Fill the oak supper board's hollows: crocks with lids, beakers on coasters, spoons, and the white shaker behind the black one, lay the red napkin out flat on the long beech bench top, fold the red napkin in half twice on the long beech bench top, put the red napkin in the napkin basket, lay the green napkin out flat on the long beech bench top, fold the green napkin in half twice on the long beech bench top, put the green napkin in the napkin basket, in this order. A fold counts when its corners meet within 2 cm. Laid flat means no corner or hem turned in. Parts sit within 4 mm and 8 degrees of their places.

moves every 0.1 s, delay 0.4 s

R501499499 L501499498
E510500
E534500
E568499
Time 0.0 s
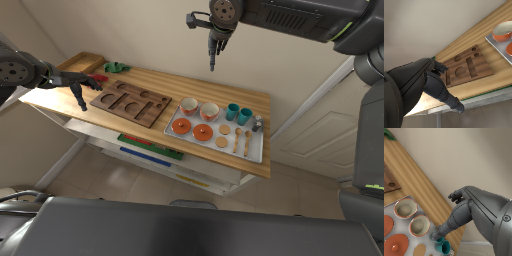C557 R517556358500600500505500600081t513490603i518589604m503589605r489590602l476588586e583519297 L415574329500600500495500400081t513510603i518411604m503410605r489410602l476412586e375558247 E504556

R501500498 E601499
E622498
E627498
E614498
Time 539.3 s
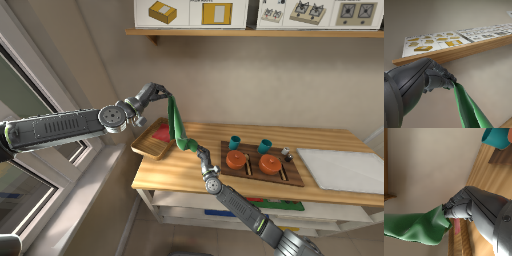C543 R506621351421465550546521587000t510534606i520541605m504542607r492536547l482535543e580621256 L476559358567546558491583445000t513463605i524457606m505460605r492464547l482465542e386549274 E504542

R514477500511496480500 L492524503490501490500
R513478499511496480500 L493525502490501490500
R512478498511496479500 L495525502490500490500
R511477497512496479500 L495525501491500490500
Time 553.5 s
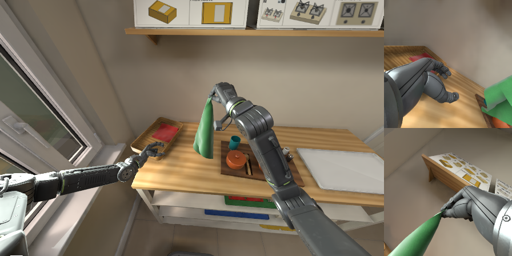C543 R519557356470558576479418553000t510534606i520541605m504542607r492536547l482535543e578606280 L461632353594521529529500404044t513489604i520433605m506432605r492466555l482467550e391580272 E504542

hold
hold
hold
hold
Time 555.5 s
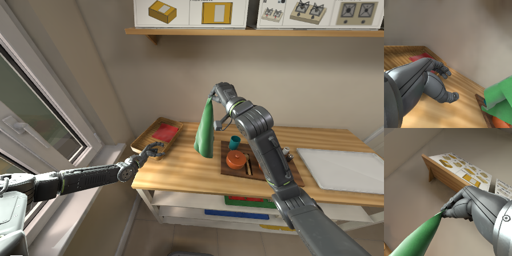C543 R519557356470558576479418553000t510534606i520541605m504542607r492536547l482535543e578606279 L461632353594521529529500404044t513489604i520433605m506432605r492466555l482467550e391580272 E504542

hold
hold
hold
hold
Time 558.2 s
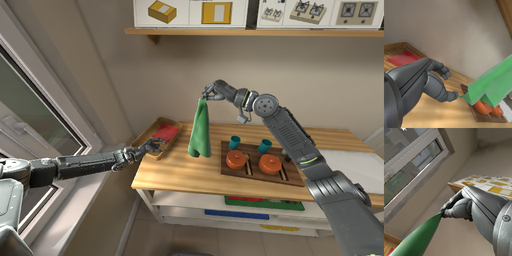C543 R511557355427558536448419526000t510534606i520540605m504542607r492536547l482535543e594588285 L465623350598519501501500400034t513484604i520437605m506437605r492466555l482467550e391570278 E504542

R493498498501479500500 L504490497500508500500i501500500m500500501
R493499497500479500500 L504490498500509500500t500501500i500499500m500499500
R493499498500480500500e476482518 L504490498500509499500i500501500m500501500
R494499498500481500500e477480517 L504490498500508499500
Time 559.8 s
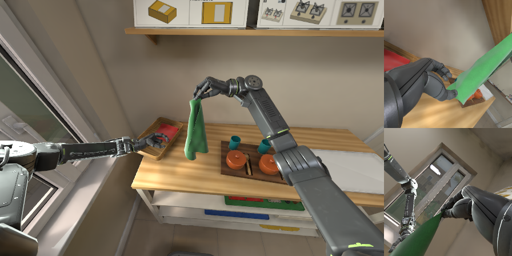C543 R505557353419557489443418493000t510534606i520540605m504542607r492536547l482535543e576579297 L468615349596518478478500402031t513482604i520439605m506439605r492466555l482467550e394563283 E504542

hold
hold
hold
hold
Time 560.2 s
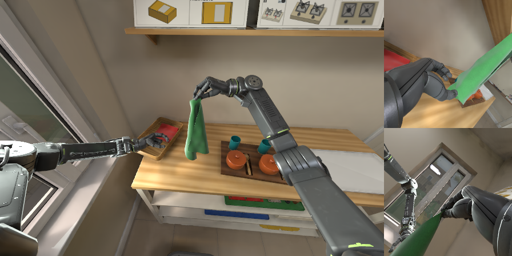C543 R505557353419557490443418493000t510534606i520540605m504542607r492536547l482535543e576579297 L468615349596518478478500402031t513482604i520439605m506439605r492466555l482467550e394563283 E504542

hold
hold
L503501495501498500500t500501500m500499500
L505502491501496500500t500503500i500498500m500497500
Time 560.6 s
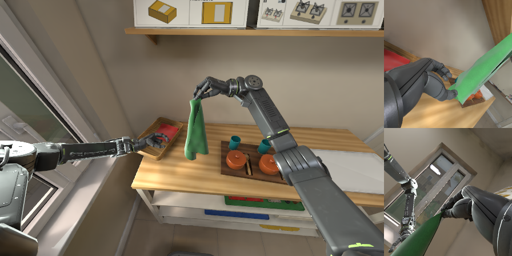C543 R505557353419557490443418493000t510534606i520540605m504542607r492536547l482535543e576579297 L468615349596518478478500402031t513482604i520439605m506439605r492466555l482467550e394563283 E504542

L509504485500493499500
L512505480500490499500t500503500i500497500
L514507476500488499500t500503500i500497500m500498500
L515508474500486499500m500498500
L516509473500486499500t500503500i500497500m500497500
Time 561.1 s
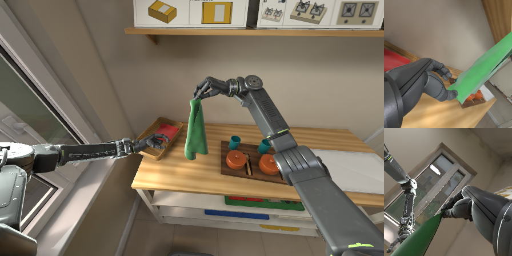C543 R505557353419557490443418493000t510534606i520540605m504542607r492536547l482535543e576579297 L469616347597517482481500402035t512484604i520437605m506437605r492466555l482467550e393564281 E504542

L516509473500486499500e492526477
L517509472500486499500t500503500i500497500m500497500e495526479
L518509472500486499500e498525482
L520509474500486499500t500503500i500498500m500498500e502524488
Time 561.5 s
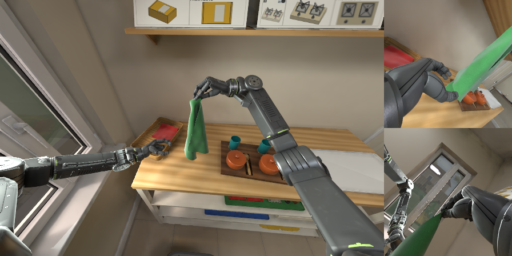C543 R505557353419557490443418493000t510534606i520540605m504542607r492536547l482535543e576579297 L474618341599516496495501400040t512487604i520434605m506434605r492466555l482467550e389571274 E504542

L523508478500486500500
L526507482500486500500
L528505485500486500500
L529505487500487500500
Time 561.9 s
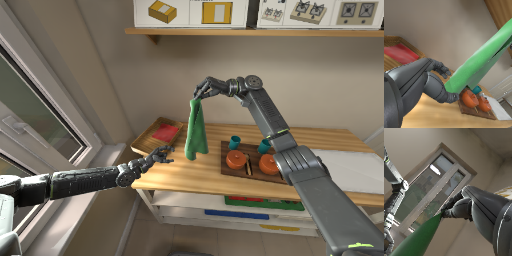C543 R505557353419557490443418493000t510534606i520540605m504542607r492536547l482535543e576579298 L479621333598514510510501401046t512490604i520431605m506431605r492466555l482467550e387578268 E504542

L529505487500487500500
L530506489500488500500
L530505493500489500500
L529503500500492500500
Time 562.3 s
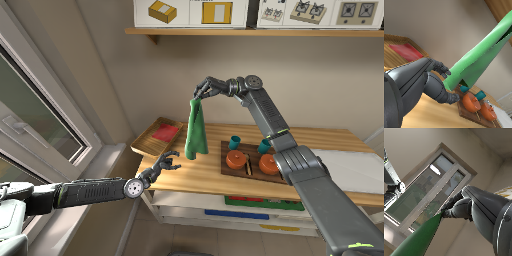C543 R505556353419557490443418493000t510534606i520540605m504542607r492536547l482535543e576579298 L487622329596514525525501403048t512491604i520431605m506431605r492466555l482467550e391585269 E504542

L526501507
L521500516
L515500522
L510499526
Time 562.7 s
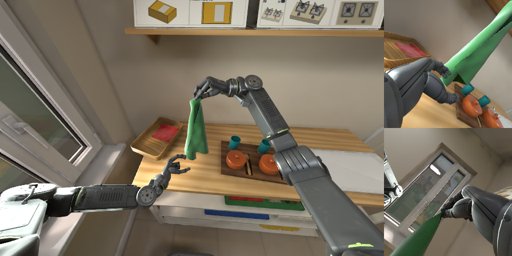C543 R505556353419557490443418493000t510534606i520540605m504542607r492536547l482535543e576579298 L496624327592513536536501407048t512491604i520431605m506431605r492466555l482467550e398593273 E504542

L506499528e512496515
L504499528
L502499527
L502499522
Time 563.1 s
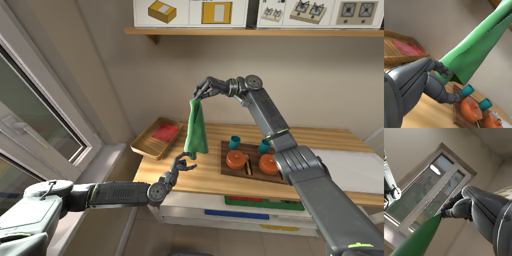C543 R505556353419557490443418493000t510534606i520540605m504542607r492536547l482535543e576579297 L501625334592513538538501408048t512491604i520431605m506431605r492466555l482467550e404595277 E504542

L501499517
hold
L500499505
L500499501
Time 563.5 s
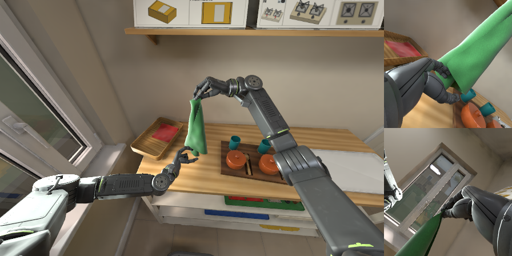C543 R505557353419557490443418493000t510534606i520540605m504542607r492536547l482535543e576579297 L502625342592513538538501407048t512491604i520431605m506431605r492466555l482467550e407594281 E504542

hold
hold
hold
hold
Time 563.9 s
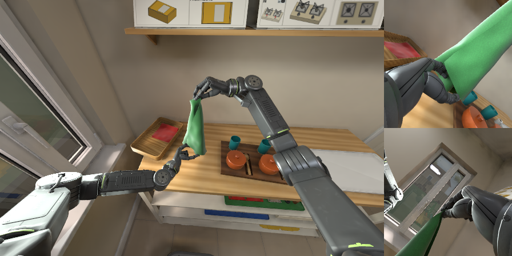C543 R505557353419557490443418493000t510534606i520540605m504542607r492536547l482535543e576579297 L502625345592514538538501408048t512491604i520431605m506431605r492466555l482467550e407594281 E504542

hold
hold
hold
hold
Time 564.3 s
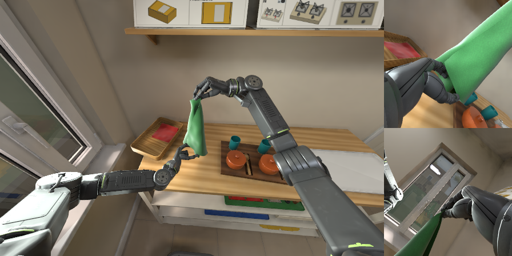C543 R505557353419557490443418493000t510534606i520540605m504542607r492536547l482535543e576579297 L502625345592514538538501408048t512491604i520431605m506431605r492466555l482467550e407594281 E504542

hold
hold
hold
hold
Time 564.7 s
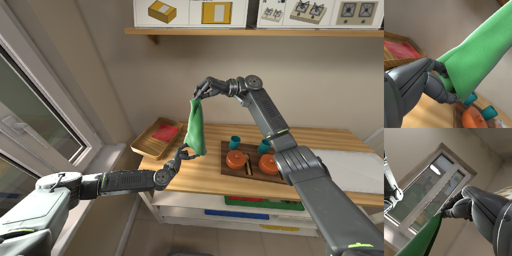C543 R505557353419557490443418493000t510534606i520540605m504542607r492536547l482535543e576579297 L502625345592514538538501408048t512491604i520431605m506431605r492466555l482467550e407594281 E504542

hold
hold
hold
hold
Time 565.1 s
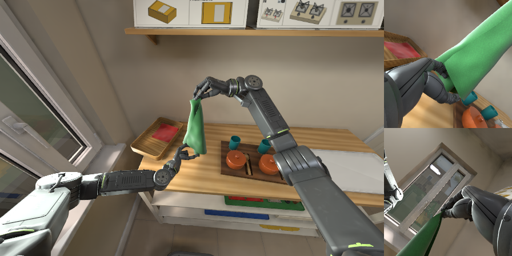C543 R505557353419557490443418493000t510534606i520540605m504542607r492536547l482535543e576579297 L502625345592514538538501408048t512491604i520431605m506431605r492466555l482467550e407594281 E504542

hold
hold
hold
hold
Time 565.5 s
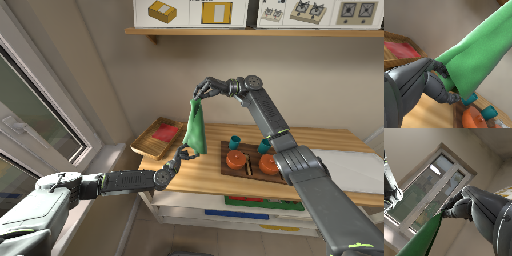C543 R505557353419557490443418493000t510534606i520540605m504542607r492536547l482535543e576579297 L502625345592514538538501408048t512491604i520431605m506431605r492466555l482467550e407594281 E504542

hold
hold
hold
hold
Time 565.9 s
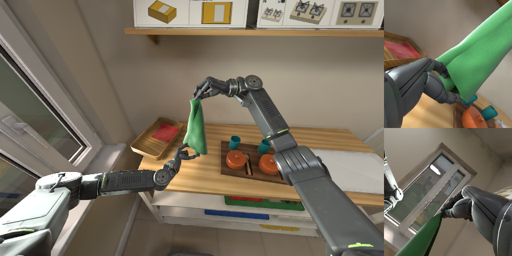C543 R505557353419557490443418493000t510534606i520540605m504542607r492536547l482535543e576579297 L502625345592514538538501408048t512491604i520431605m506431605r492466555l482467550e407594281 E504542

hold
hold
hold
hold
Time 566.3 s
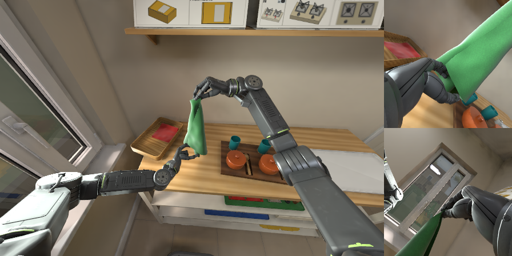C543 R505557353419557490443418493000t510534606i520540605m504542607r492536547l482535543e576579297 L502625345592514538538501408048t512491604i520431605m506431605r492466555l482467550e407594281 E504542

hold
hold
hold
hold
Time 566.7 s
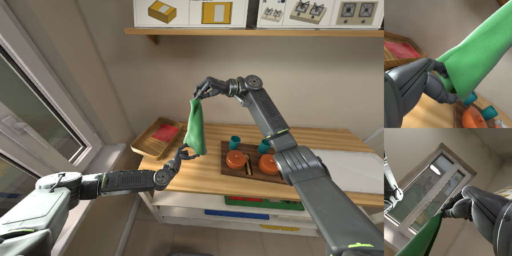C543 R505557353419557490443418493000t510534606i520540605m504542607r492536547l482535543e576579297 L502625345592514538538501408048t512491604i520431605m506431605r492466555l482467550e407594281 E504542

hold
hold
L500498500500502500500t500499500
L499497501500504500500
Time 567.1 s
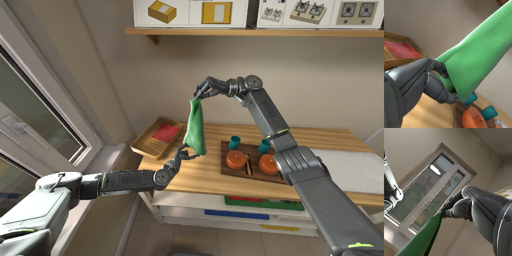C543 R505557353419557490443418493000t510534606i520540605m504542607r492536547l482535543e576579297 L502625345592514538538501408048t512491604i520431605m506431605r492466555l482467550e407594281 E504542

L498495503500507501500
L497493505499509501500t500499500i500501500
L496491505499511501500m500501500
L495490505499512501500m499500500
L495490503500513501500t501495500i500502500m500502500
L494489503500513501500t500499500i500501500
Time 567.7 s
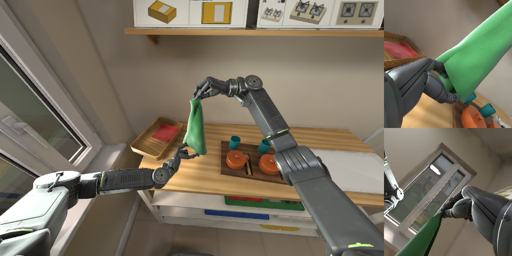C543 R505557353419557490443418493000t510534606i520540605m504542607r492536547l482535543e576579297 L502624346594514532533500405047t512491604i520431605m506431605r492466555l482467550e406592282 E504542

L495490502500513501500t500496500i500502500m500502500
L495489503500513501500t500499500i500501500m500501500e494494498
L496489502500513501500t500501500e496496498
L495490503500512502500e497497499
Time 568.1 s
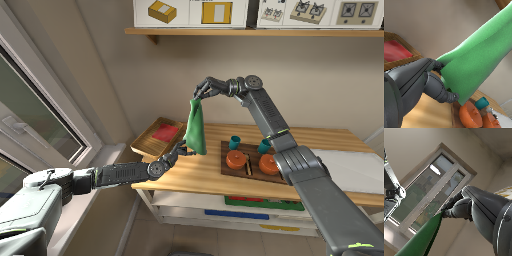C543 R505557353419557490443418493000t510534606i520540605m504542607r492536547l482535543e576579297 L501621347597515519520500402043t513488604i520432605m505432605r492466555l482467550e403589281 E504542

L495492503500510502500t500501500
L496495502500508502500
hold
hold
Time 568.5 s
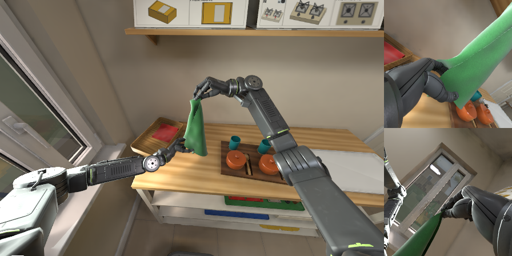C543 R505557353419557490443418493000t510534606i520540605m504542607r492536547l482535543e576579297 L499618348599516506506500400042t512488604i520433605m505433605r492466555l482467550e401587281 E504542

hold
hold
hold
hold
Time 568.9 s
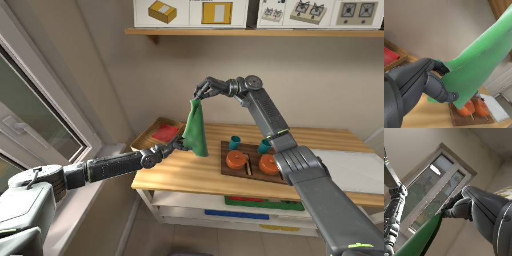C543 R505557353419557490443418493000t510534606i520540605m504542607r492536547l482535543e576579297 L498616348599517499499500400042t512488604i520433605m505433605r492466555l482467550e401585281 E504542

hold
hold
hold
hold
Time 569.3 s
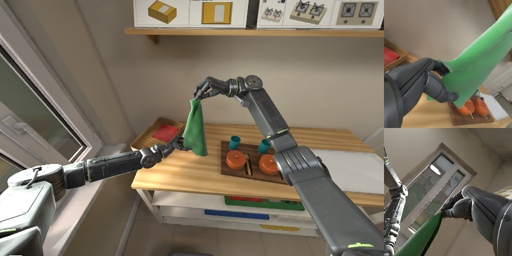C543 R505557353419557490443418493000t510534606i520540605m504542607r492536547l482535543e576579297 L498616348598517499499500400042t512488604i520433605m505433605r492466555l482467550e401585282 E504542

hold
hold
hold
hold
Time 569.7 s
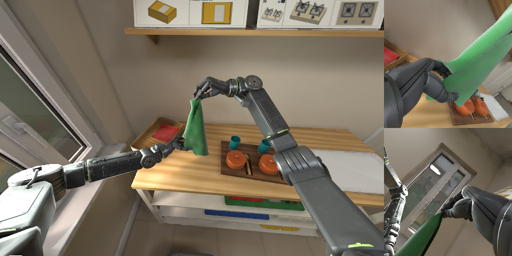C543 R505557353419557490443418493000t510534606i520540605m504542607r492536547l482535543e576579297 L498616348598517499499500400042t512488604i520433605m505433605r492466555l482467550e401585282 E504542

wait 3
L499498497
L497498495t500497500i500502500m500503500
L494498493t500495500m500502500
L493499492t500498500
L493499493t500496500i500505500m500505500
L495499495t500493500i500507500m500508500
L497498496t500490500i500511500m500511500
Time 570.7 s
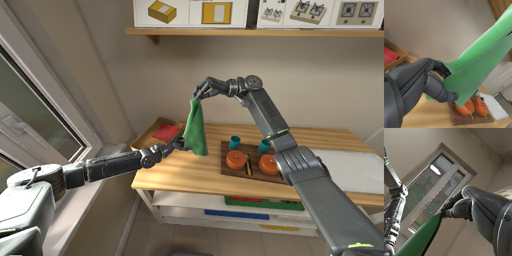C543 R505557353419557490443418493000t510534606i520540605m504542607r492536547l482535543e576579297 L497616348598517499499500400040t513487604i520434605m505435605r492466555l482467550e400585281 E504542

Lt500495499i500502500m500502499
Lt500499500i500501500m500501500
Li500501500m500501500
L501499498t500495499i500505499m500504499r500500499
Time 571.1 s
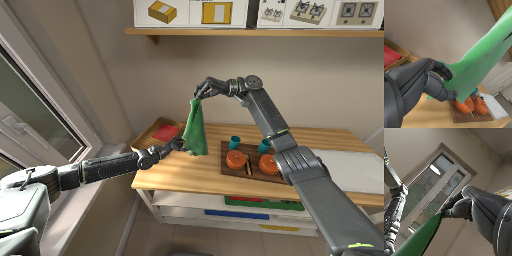C543 R505557353419557490443418493000t510534606i520540605m504542607r492536547l482535543e576579297 L495616346598517499499500400027t513481605i520440605m505441605r492466555l482467550e398584280 E504542

Lt500499500i500502500m500501500r500500501
Lt500496500i500504500m500504500r500500501
Lm500503501
Lt500497500i500504500m500504500
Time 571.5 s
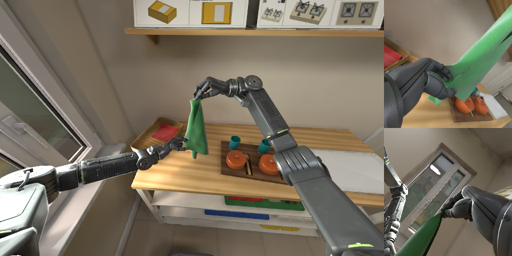C543 R505557353419557490443418493000t510534606i520540605m504542607r492536547l482535543e576579297 L495616346598517499499500400021t513478604i520444605m505445605r492466555l482467550e398584279 E504542

Lt500496500i500504500m500504500
Lt500499500i500501500m500501500r500500499
Lt501493498i499503499m500503499
Lt500499500i500501500m500501500
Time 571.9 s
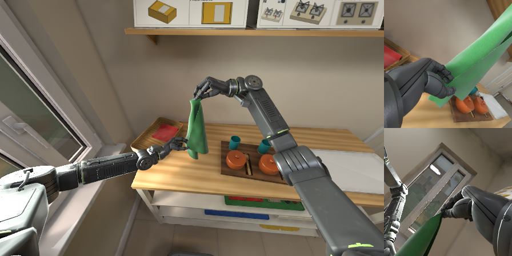C543 R505557353419557490443418493000t510534606i520540605m504542607r492536547l482535543e576579297 L495616346598517499499500400012t513473604i520449605m505449605r492466556l482467550e398584279 E504542

Lt500498500i500501500m500502500
Lt500493498i500504499m500504499r500500498l500500499
Lt500500501i500500501m500500501r500500501l500500501
Lt500498500i500501500m500501500r500500501l501500500
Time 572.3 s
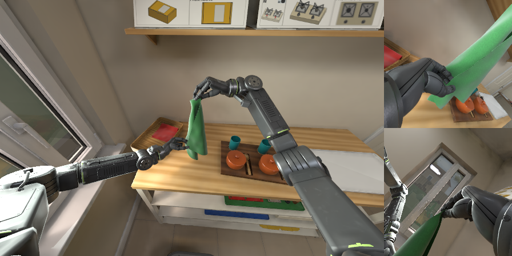C543 R505557353419557490443418493000t510534606i520540605m504542607r492536547l482535543e576579297 L495616346598517499499500400004t513469603i519452605m505452605r492466555l482467550e398584279 E504542

Lt501491497i499505498m499505498r500500499l500500499
Lt502484493i498509496m499509495l501500498
Lm499508496r500500497
Ll501500498
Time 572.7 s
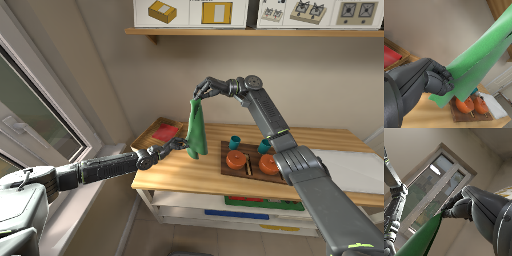C543 R505557353419557490443418493000t510534606i520540605m504542607r492536547l482535543e576579297 L495616346598517499499500400001t513467604i520453605m505454605r492466555l482467550e398584279 E504542

Lr500500498l500500498
Lr500500498l500500498
Lr500500498l500500498
Lr500500498
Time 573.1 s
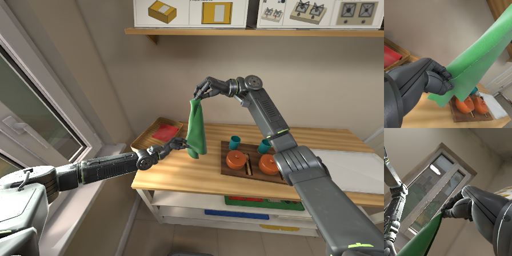C543 R505557353419557490443418493000t510534606i520540605m504542607r492536547l482535543e576579297 L495616346598517499499500400000t513464603i519454604m504457604r492466553l483467548e398584279 E504542

Lr500500498l500500498
Lr500500498l500499498
Lr500499498
hold
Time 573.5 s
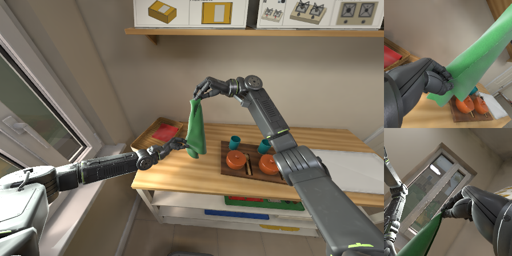C543 R505557353419557490443418493000t510534606i520540605m504542607r492536547l482535543e576579297 L495616346598517499499500400000t513464603i519454604m504457603r492466550l482467545e398584279 E504542

Ll500499500
Lr500499499
Ll500499500
hold
Lr499499499
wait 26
R503500499500502500500 L499498499502500502500
R506501499500505500500 L497496500504500504500
R510502500500509499500 L493494502506500506500
R513502500499512499500 L490492504509501509500
R515503501499515499500 L487490505511501511500
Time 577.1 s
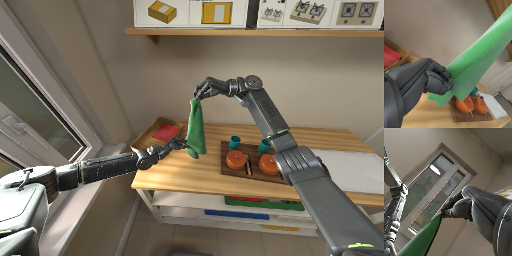C543 R505557353419557490443418493000t510534606i520540605m504542607r492536547l482535543e576579297 L495616346598517499499500400000t513464603i519454604m504457603r491464547l482465543e398584279 E504542

R516504501499517499500 L485489507513500513500
R516505502499518499500 L484489508514500514500
R516506502499519498500 L484488509514500515500
R516507502499519498500 L486488509514500515500
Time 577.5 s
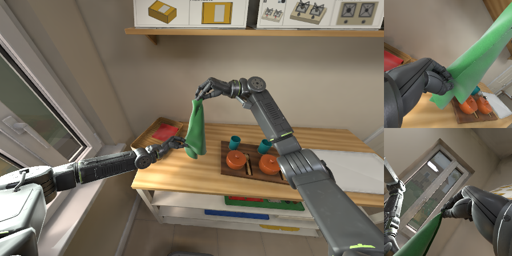C543 R507557354419558497442419499000t510534606i520540605m504542607r492536547l482535543e581582294 L492615347597524500498507400000t513464603i519454604m504457603r491464547l482465543e396582279 E504542

R516509503499519498500 L487488509513500515500
R516510504498519499500 L488488510513500515500
R517511505498519499500e524501483 L489488510513500515500
R517512506498519498500 L490488511514499515500
